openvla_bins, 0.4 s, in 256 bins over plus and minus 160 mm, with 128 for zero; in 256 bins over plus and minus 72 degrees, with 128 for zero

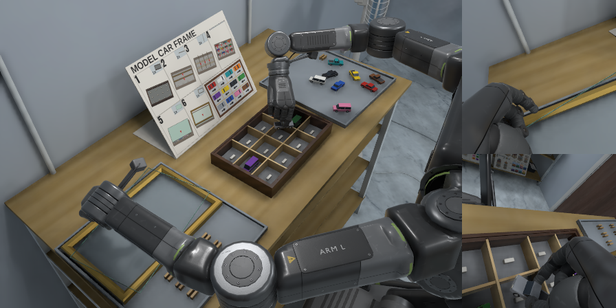R 160 -100 1213, 2 71 71, 10 70 -71, 5, tips 15 33 124, 15 62 125, 7 45 64, -10 42 57, -22 41 51. L -269 137 960, 19 49 85, 82 39 -41, 55, tips 15 1 124, 15 -94 125, 6 -44 74, -10 -40 66, -22 -39 60. Base. Camera 868, -1 -71 -71

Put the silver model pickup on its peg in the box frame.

98 185 72 127 94 94 0 128 128 128 128 128 128 128 129 127 128 129 127 128 128 128 128 129 128 128 128 128 145 128 128 128 128 128 128 128 128 128 128 128 128 128 128 128 128 128 128
